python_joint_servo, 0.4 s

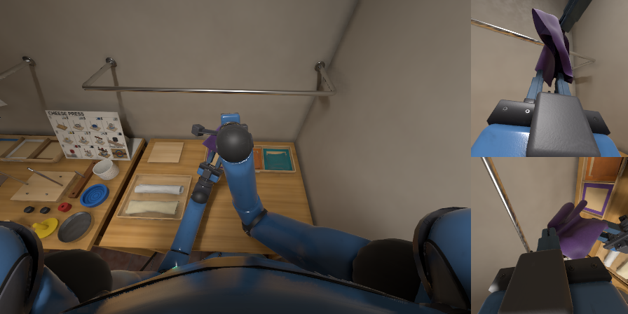R joints -41 30 138 -33 -112 98, 507 7 466, 84 6 -53, -53 -3 -85, 3. L joints -13 -7 96 159 -49 -162, 511 54 323, 59 -41 69, -44 -88 -15, 27. Torso joints 715. Base. Camera 104 -2 832, 59 -2 -80, -3 -100 0
right.servo_j([-0.719, 0.522, 2.402, -0.584, -1.954, 1.715])
right.gripper.move(0.003)
left.servo_j([-0.228, -0.128, 1.671, 2.779, -0.861, -2.835])
left.gripper.move(0.027)
torso.move(0.715)
base.move(0.000, 0.000, 0.000)

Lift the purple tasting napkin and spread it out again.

right.servo_j([-0.719, 0.521, 2.402, -0.584, -1.953, 1.716])
right.gripper.move(0.000)
left.servo_j([-0.227, -0.168, 1.748, 2.732, -0.759, -2.797])
left.gripper.move(0.022)
